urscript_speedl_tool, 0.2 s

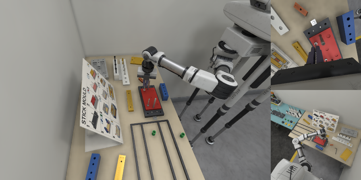R 95 600 596, 0 100 0, 99 0 -10, 4. Base. Camera 1564, 4 74 67, 100 -5 0

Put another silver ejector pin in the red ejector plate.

speedl(in_tool([0.002, 0.000, 0.011, 0.00, 0.00, 0.00]), a=5)
rq_move(254)
set_base([0.000, 0.000, 0.00])
